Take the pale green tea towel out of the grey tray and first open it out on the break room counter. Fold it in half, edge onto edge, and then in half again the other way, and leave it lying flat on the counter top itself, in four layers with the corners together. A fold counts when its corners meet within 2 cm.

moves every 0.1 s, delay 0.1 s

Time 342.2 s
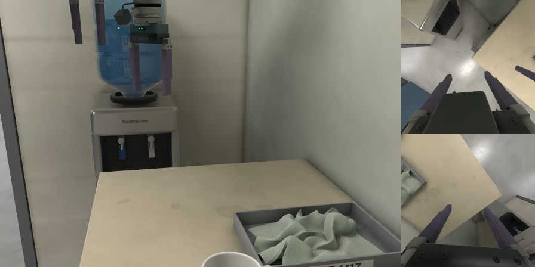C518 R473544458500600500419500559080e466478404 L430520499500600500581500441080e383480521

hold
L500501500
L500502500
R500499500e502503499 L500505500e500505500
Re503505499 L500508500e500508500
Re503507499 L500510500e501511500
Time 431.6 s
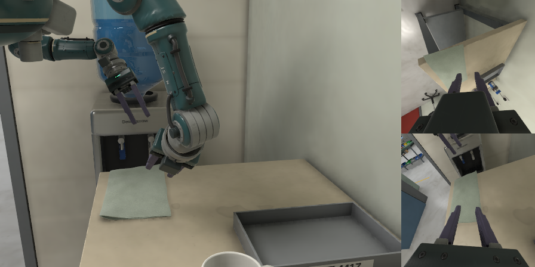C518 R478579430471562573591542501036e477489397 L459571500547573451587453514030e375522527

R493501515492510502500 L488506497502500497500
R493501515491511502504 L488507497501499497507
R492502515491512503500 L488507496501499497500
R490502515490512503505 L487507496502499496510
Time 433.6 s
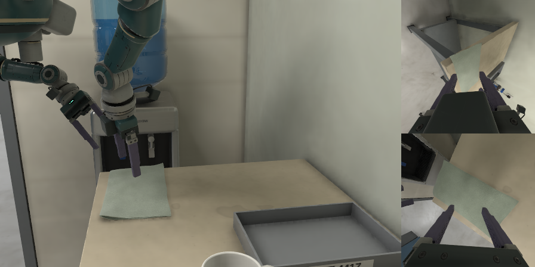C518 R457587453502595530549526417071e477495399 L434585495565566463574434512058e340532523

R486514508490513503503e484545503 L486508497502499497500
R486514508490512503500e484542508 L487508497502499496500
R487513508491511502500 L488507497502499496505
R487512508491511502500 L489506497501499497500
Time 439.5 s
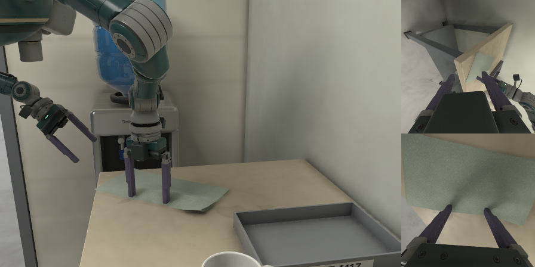C518 R470605449500600500594500467079e476509407 L422591492573561469567426510066e329532519

R504501509500486500500
R503501509500487500500
R501501510500487500500
R500501510500488500500
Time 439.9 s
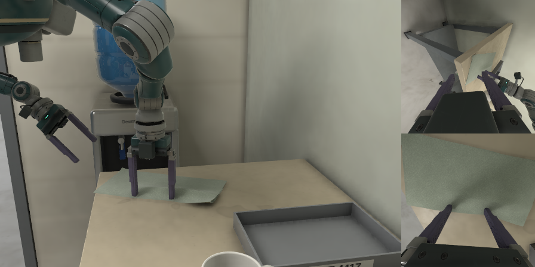C518 R472605452500600500599500485079e477510410 L422591492573561469567426510066e329532519

R499501511500488500500
R499501510500489500500
R498501510500489500500
R497501510501490500500
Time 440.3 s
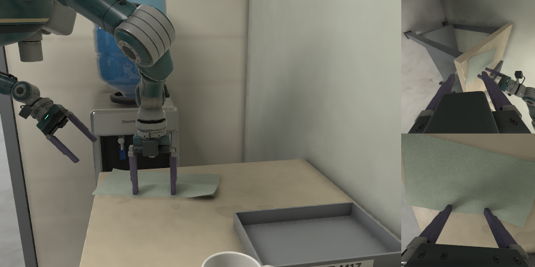C518 R472605456500600500600500501079e477512412 L422591492573561469567426510066e329532519

R496501509501490500500e503501509
R495501509500491500500e506498512
R495501509500492500500e507497514
R495501508500493500500e505497513
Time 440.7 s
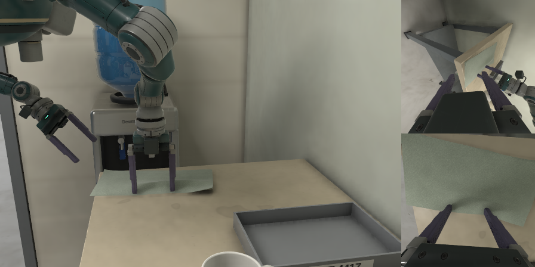C518 R471605459500600500599500514079e479511416 L423591492573561469566426510066e328532519

R495501507500493500500e504498511
R495501506500494500500e503499510
R496501504e502500506
hold
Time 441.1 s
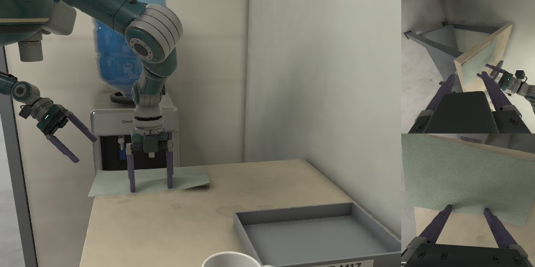C518 R469605462500600500597500523079e480510420 L423591492573561469566426510066e329532519

hold
hold
R499501501500499500500
R499501501500498500500e502498504
R499501502500497500500e503497506
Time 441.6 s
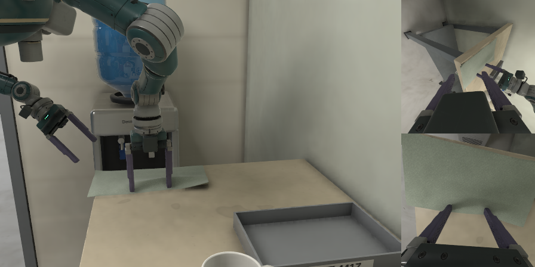C518 R469605462500600500597500524079e480510420 L422591492573561469567426510066e329532519

Re503497506
R499501501500498500500
hold
hold
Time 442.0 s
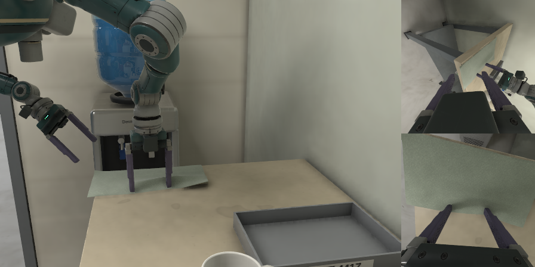C518 R469605462500600500596500527079e481509421 L422591492573561469566426510066e329532519

hold
R499496501
R499491500
R498485500
R496482499
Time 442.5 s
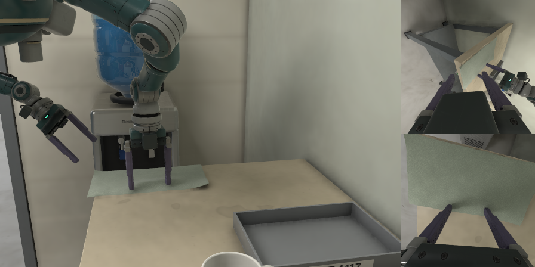C518 R468602462500600500596500527079e482507420 L422591492573561469567426510066e328532519

R494484499502499499500
R493488499505498497500
R492491498507498496500
R492492498508498495500
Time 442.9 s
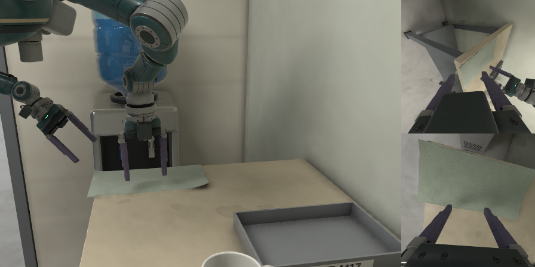C518 R466596462504600506596495529079e482505416 L422591492573561469567426510066e328532519

R491492497509498495500
R489492496510497494497
R489492495511497494500
R488492495511497494506 L500501500
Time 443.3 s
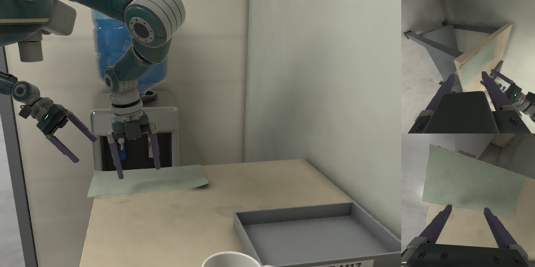C518 R462593460511597519594483531079e481503410 L422591492573561469567426510066e329532519

R488493494511497494500 L501502499
R487493493512497493500 L501503499
R486494493512497493500 L502504499
R486494493512497493500 L502504499
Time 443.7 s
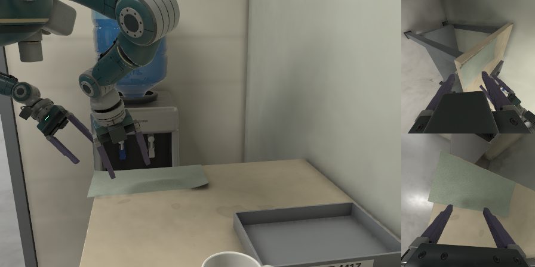C518 R457590458519592535590470531075e478503405 L423592492573561469567426510066e329532518

R486495494512497492500 L502504499
R485496494512497492497 L502505499
R485498493513496493507 L502506499
R486499493513496493505 L503506498
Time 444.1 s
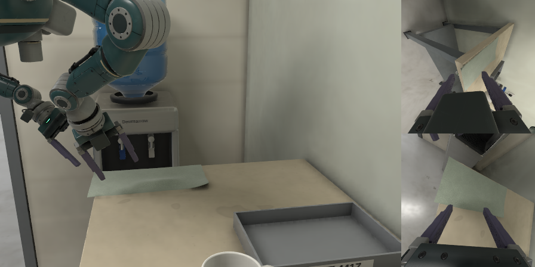C518 R451588455526582550585456528075e474507402 L424594491573561469566426510066e331533518

R486501493512496493500 L502506498
R485503494512497493500 L502506498
R485506493512497493500 L503506499
R485509492511497493506 L503506498
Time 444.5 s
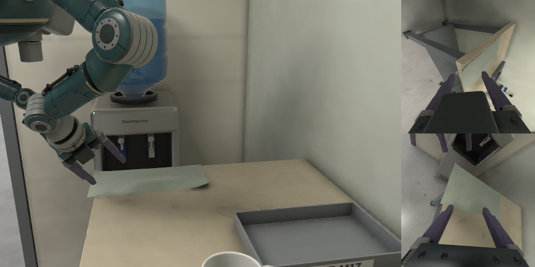C518 R445590452531570565579443524072e468514400 L425596490573561469566426510066e333534517

R486510493510497494500 L503506499
R487511493510498494500 L503506498
R487512493509498494500 L503506499
R487513493509498495500 L502505498
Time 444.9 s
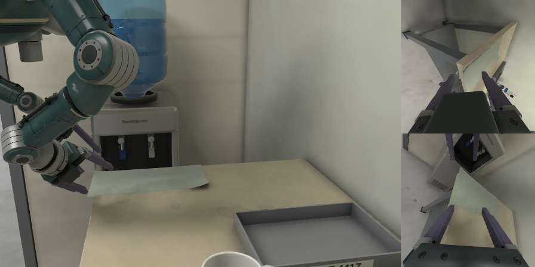C518 R439594449534557575573434517068e460522401 L426599490573561469566426510066e335535517

R488513494508498495500 L502505499
R490513494507498495500 L502504499
R491512495506498496503 L502504499
R492510495505498497500 L501503499
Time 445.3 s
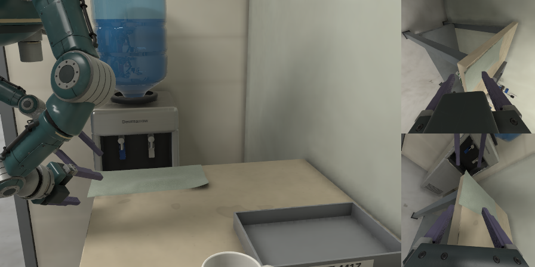C518 R435599447535546582568427512068e450529402 L427600489573561469566426510066e336535517

R495506497503499498500 L501502499
hold
R501501500500500500495
hold
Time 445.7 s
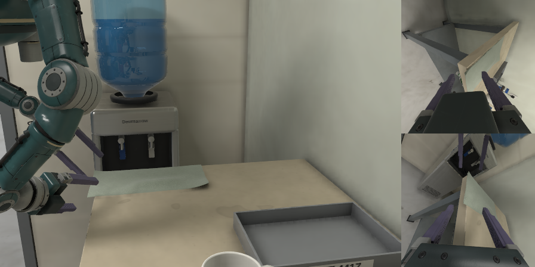C518 R434601446535543583566426510071e446531403 L427601489573561469567426510066e337535517

hold
R500500500500500500505
hold
hold
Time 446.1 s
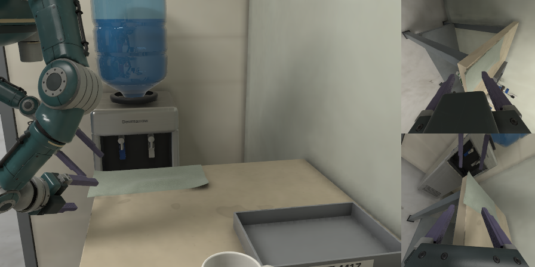C518 R434601446535543583566426511066e447531403 L427601489573561469567426510066e337535517

hold
R502504503 L502505499
R504508505 L505509498
R505509508 L507509498
R505508508 L507507498
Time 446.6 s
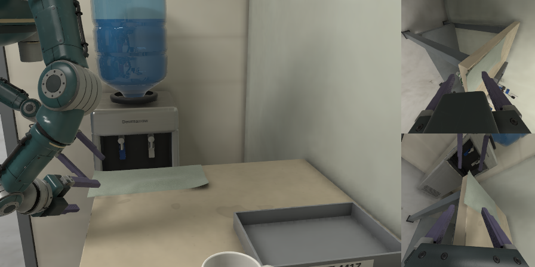C518 R435603448535543583566426510066e446532404 L429604488573561469566426510066e340536517

R505506509 L506506497
R505504510499500500503 L507504497500500500503
R505503511 L507503496
R505503512500500500496e505502508 L508502496500500500496
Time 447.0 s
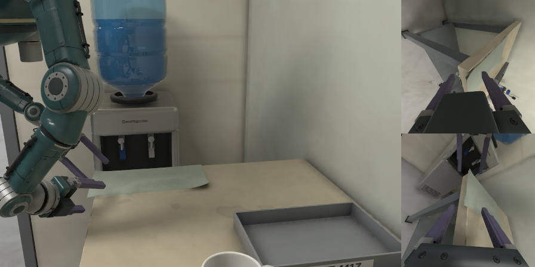C518 R437605452535543583566426511066e447533406 L431605487573561469566426510066e343536516

R506503513 L509502496
R505502513500500500485 L510502497500500500486
R503500508 L506500498
R499498503500500500482 L501498499500500500486
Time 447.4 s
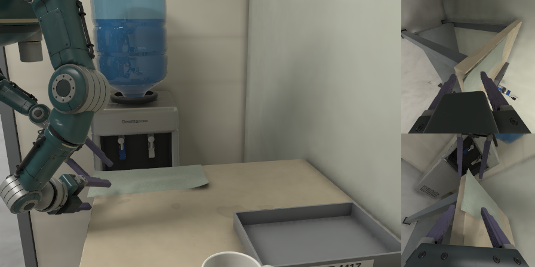C518 R439606456535543583566426511055e449533408 L435606486573561469566426510054e347537514

R497497500 L497498499
R497497499500500500492 L497498500500500500492
R498498499 L497498499
R497499499500500500492 L497498500500500500492
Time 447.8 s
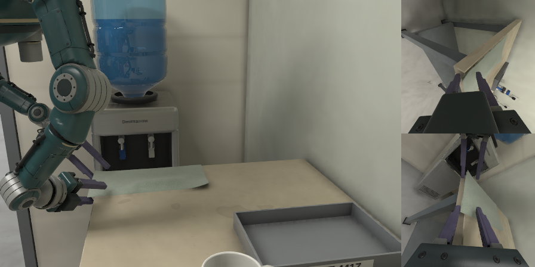C518 R438605456535543583566426511038e449533408 L434605486573561469566426510038e345537514

R497499500 L497499499
R497499500500500500492 L498499499500500500492
R497499500 L497499499
R497499500500500500493 L497499500500500500493
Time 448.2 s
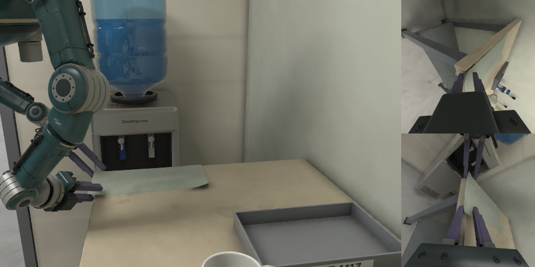C518 R437604456535543583566426511022e448533408 L433604485573561469566426510022e343538513

R497499500 L497500500
R498499499500500500494 L497500500500500499493
R497500499 L497501499
R497500499500500500495 L497501499500500500500
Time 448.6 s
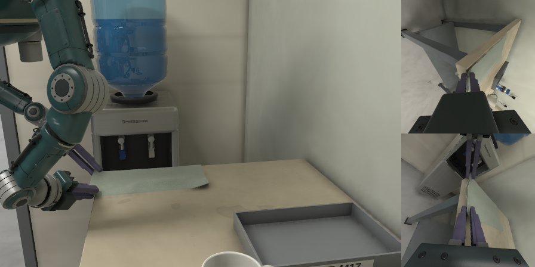C518 R436604456535544583567426511008e448533408 L431604485573560469566425510007e342537514

R497501500 L496502499500500501495
R497503499500500500500
L495505500
R497502499
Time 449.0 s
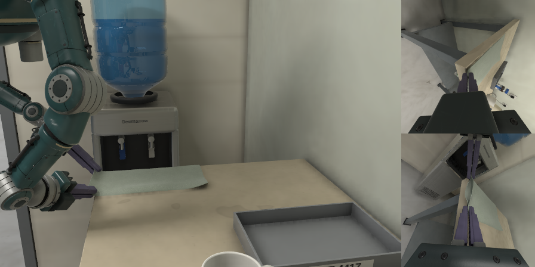C518 R435604456535542584566425510003e446534408 L431604485574560469565425510003e341537514

hold
hold
L496505500
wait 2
R498499499498500504500 L496500499500500506500e498501496
R498494499498500507500 L496495499499500511500e497502494
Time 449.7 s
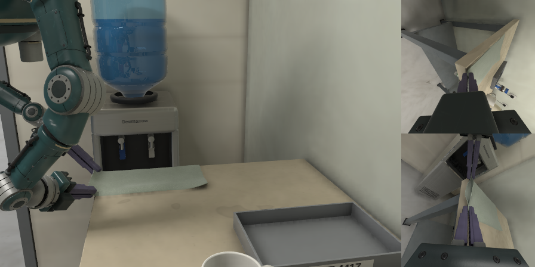C518 R435604456535542583566426510003e447534408 L431604485574560469565425510003e341537513

R500489500498500509500 L498490500498500514500e499502494
R502486501499500510500 L502487501498500513500
R501485501499500510500 L502486501498500514500
R500484500499499510500 L501485500498500514500
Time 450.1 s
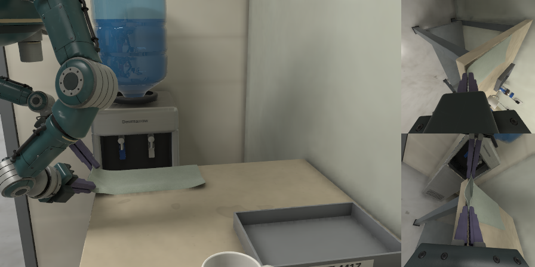C518 R435599456530549582575435512003e455528405 L430600485562571467578438512003e342538512

R500483500499499511500 L501483500498500515500
R501483500499500511500 L501482500497500514500
R502482501498500511500 L501482501497500514500
R501482501498500510500 L500482500497500514500
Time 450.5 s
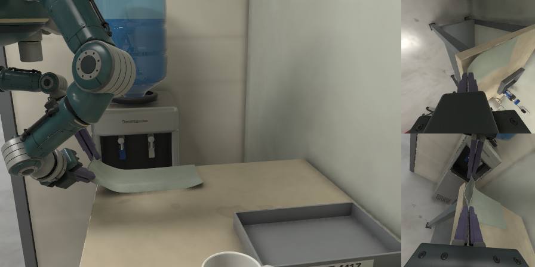C518 R435593456522555581584447513003e463521403 L431593485547581465588455514003e349537514

R501482500499500510500 L501481500498500513500
R500482500499500510500 L501481500498501513500
R500481501499500509500 L501481500498501511500
R501479501499500509500 L501480500499500510500
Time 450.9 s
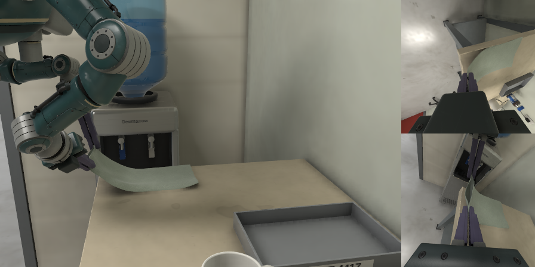C518 R435585456514559579590460514003e469513401 L431585485532587462595472515003e358535517

R501478500500500508500 L500479500499500510500
R501477500500500508500 L501477500498500510500
R501477501499500507500 L501477500498500509500
R501476501499500507500 L501476500499500508500
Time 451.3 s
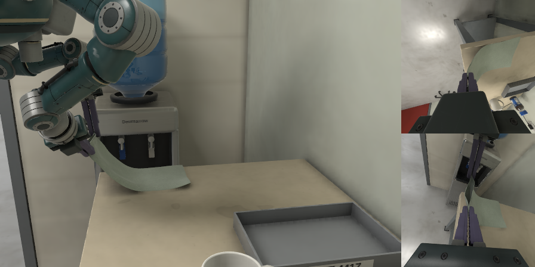C518 R435576456507561579594470515003e473503398 L432576485520590461598485515003e367532518

R501477501499500506500 L501477500499500507500
R501479500500499506500 L501479499499500507500
R501482500500499506500 L501482500499500506500
R501485500500500505500 L501485500499500505500
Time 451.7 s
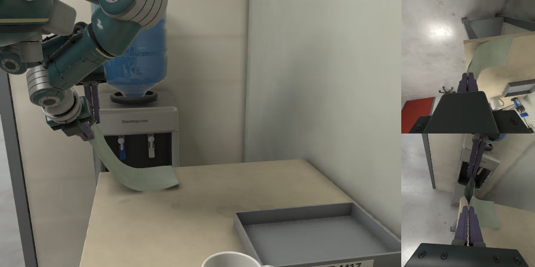C518 R436567456501563578597479516003e476492396 L432567485511591460599495516003e373528519

R501488501500500504500 L501488500e509491505
R501491501499500504500 L501491500499500502500e507491507
R502494501 L501494500499500502500e506492507
R501497500500500503500 L501497500e504494505
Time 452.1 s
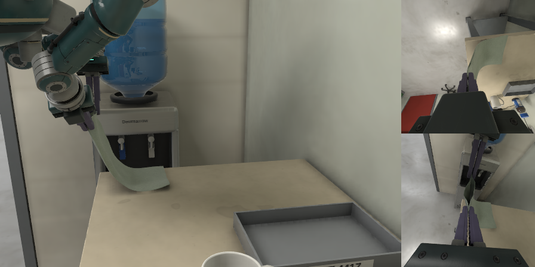C518 R436563456498564577598485516003e476486396 L432563485507591459599499516003e376525521

R501498500 Le502496503
hold
R500500500
L500500500
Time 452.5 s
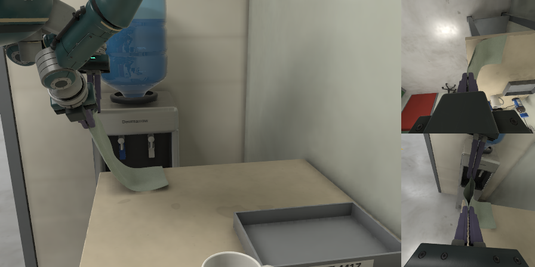C518 R437562456496563577598487516003e476485396 L433562485507591458599500516003e377524522

hold
R501500500 L501500500
R504501501 L503500501501500499500
R507501501499500501500 L506501502
R508502501 L508501502500500498500
R509502502500500502500 L508502502500500498500
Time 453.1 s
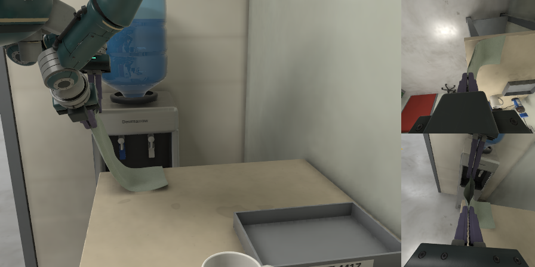C518 R439563457496564577598487516003e476483395 L434563486507591459599499516003e378524522

R509503502500500502500 L508502502501500497500
R510504502500499502500 L509504502501499497500
R510505502499499502500 L510505502500499497500
R511506503499500503500 L510506502500499497500
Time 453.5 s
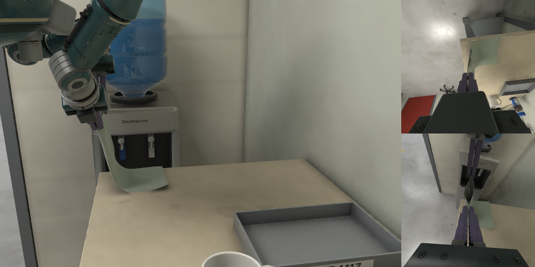C518 R442564457494564577598490517003e476481396 L438564486511591459599495516003e378524521

R511506503499500503500 L510506503501500497500
R512507503500500504500 L510507503501500496500
R514508503499499504500 L511507503501499496500
R514509503499499504500 L512508503501499496500
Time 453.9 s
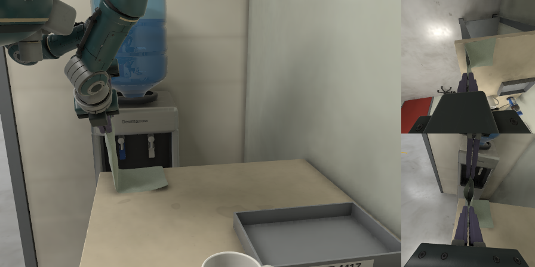C518 R447567459490564576598495517003e476481396 L442566488515590460598490516003e379524520

R514510504499500504500 L512509502501499495500
R513511504499500505500 L512512503501499495500
R514513504499499506500 L512514504501499495500
R515516504499499506500 L514516504501499495500
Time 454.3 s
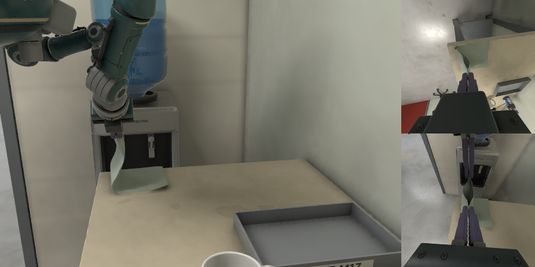C518 R452571460485564575598501518003e477483397 L446571489521590461597484518003e379525519

R516518504499499506500 L514518503501499494500
R515518504498500507500 L513518503501499494500
R515519504498500507500 L512518503501499494500
R514519504498500506500 L512518504502499494500
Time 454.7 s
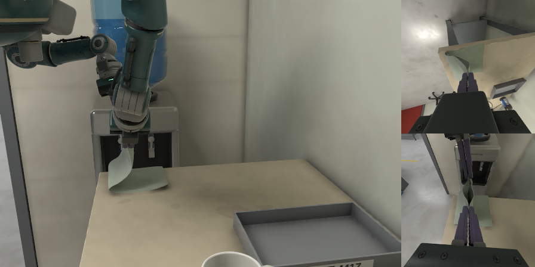C518 R458578462479564574598510519003e478489399 L452578490528588463596477518003e380526517

R513518503498499506500 L511518503501499495500
R512517502498500506500 L510517502501499495500
R511516503499500505500 L510516502501499495500
R509515503499500505500 L509515503501500496500
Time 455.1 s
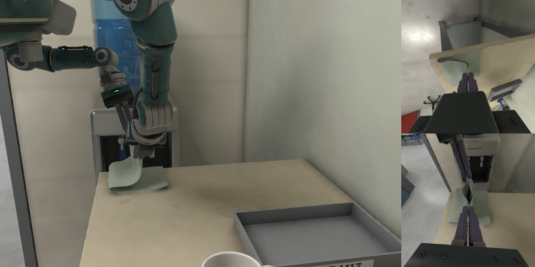C518 R464585463473563573596519520003e478496402 L456585491535587464594470519003e380527514

R509514503499500504500 L509514503501500496500
R509513502499500504500 L508513502501500496500
R509513502499500504500e503512513 L507513502501499496500
R509513502499500503500e503512515 L507512501501499497500
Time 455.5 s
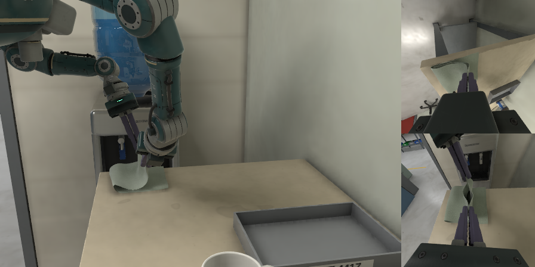C518 R467591464469562572595525520003e479501406 L460591492539585465592465518003e382527511

R508512503499500502500 L506511502501500497500
R507512501499500503500 L505510502
R506512501499500503500 L505510502500500498500
R506510501499500502500 L505509501501499498500
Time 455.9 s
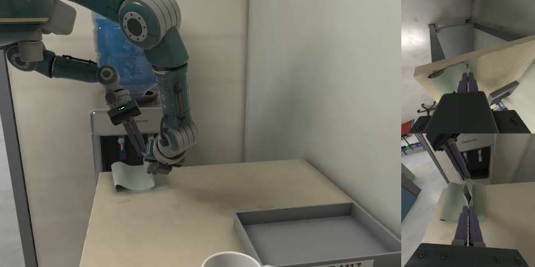C518 R470596465466561571594529520003e479506411 L462595492542584466591462518003e385526509

R504509502499500501500e500509512 L504509501501499498500
R503507502499500501500e501507510 L502507500
R502504501 L501503501500500499500
R500503499499500500500
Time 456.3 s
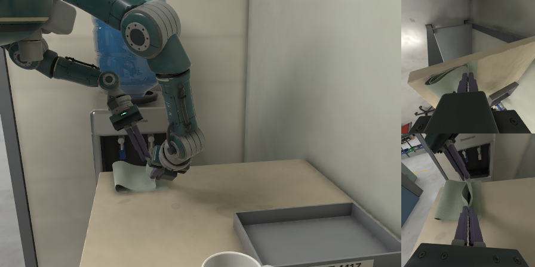C518 R472598466465561571593531520003e479509414 L464598493545583467589460519003e386525507

hold
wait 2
L499501500500500500514
L500501500500500500510
L501500500
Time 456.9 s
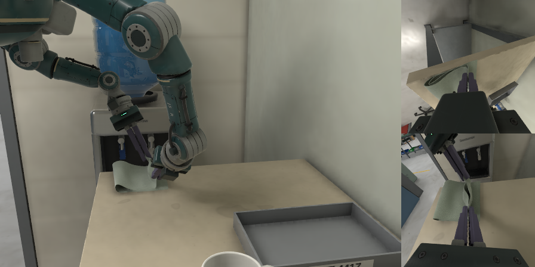C518 R472598466464560571593531520003e479509414 L464598493545583466589459519004e386525507

L502498500501500499509
R499502498499500501500 L502498500501500498500
R500502497498500502500 L501498500501500498504
R500502497498500503500 L502498501500500498500
